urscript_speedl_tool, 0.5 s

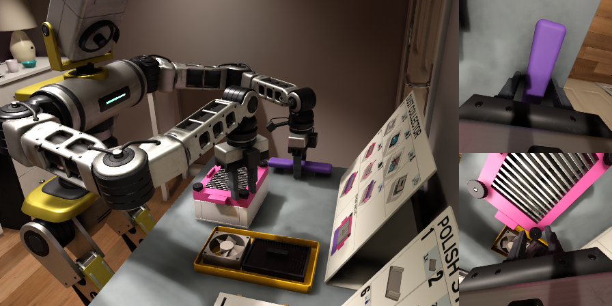R 7 453 759, 0 100 0, 84 0 55, 37. L 175 536 1007, 0 100 0, 36 0 93, 58. Base. Camera 1351, -2 43 90, 100 6 0

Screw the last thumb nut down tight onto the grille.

speedl(in_tool([0.002, 0.000, 0.001, 0.01, 0.00, -1.16]), a=5) # right
rq_move(170) # right
speedl(in_tool([0.000, 0.000, 0.000, 0.00, 0.00, 0.00]), a=5) # left
rq_move(120) # left
set_base([0.000, 0.000, 0.000])
